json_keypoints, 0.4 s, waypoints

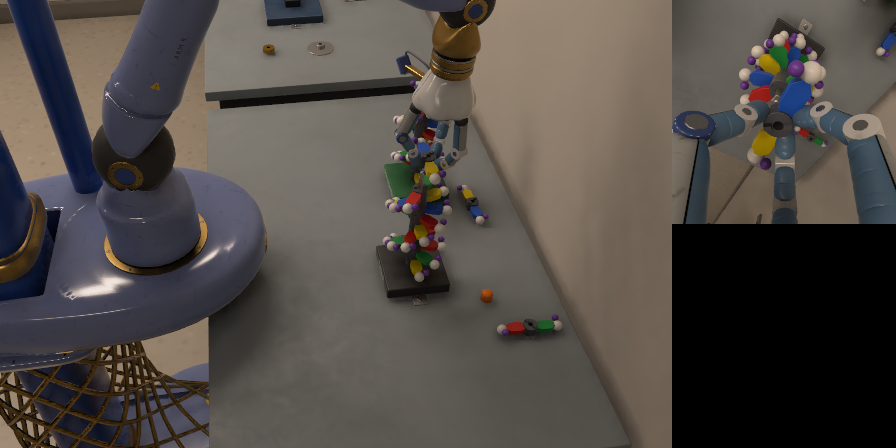R 492 -7 1039, -8 -1 -100, 100 -2 -8, 18, tips 0 -22 146, 13 8 144, -11 8 144. Base. Camera 229 -787 1675, 11 72 -69, 99 -15 0
{"arm": {"points": [502.2, -5.8, 1158.6, 473.0, -6.6, 1040.6, 511.3, -7.5, 1037.4], "thumb": [0.0, -22.4, 146.2], "index": [13.3, 8.2, 144.4], "middle": [-11.3, 7.8, 144.4]}, "base": [0.0, 0.0, 0.000]}

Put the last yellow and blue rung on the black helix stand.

{"arm": {"points": [496.0, -5.7, 1151.6, 473.4, -6.6, 1033.2, 497.3, -7.2, 1031.1], "thumb": [0.0, -11.5, 141.3], "index": [16.2, 5.2, 145.4], "middle": [-10.3, 0.7, 142.3]}, "base": [0.1, 0.0, 0.000]}
